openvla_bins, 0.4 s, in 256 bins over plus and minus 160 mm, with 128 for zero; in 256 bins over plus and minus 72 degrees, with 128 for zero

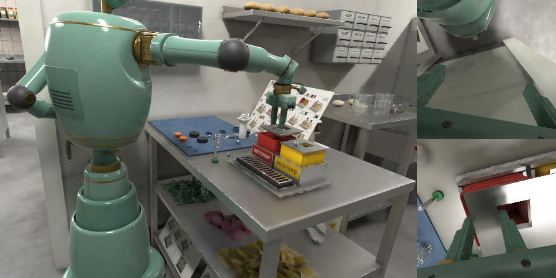R 262 -54 1068, -5 95 32, 47 31 -83, 35. L -629 91 1397, -6 94 33, -100 -5 -3, 110. Base. Camera 1271, 5 -95 -32

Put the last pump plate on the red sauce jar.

126 129 130 127 127 128 56 128 128 128 128 128 128 255 128 128 128
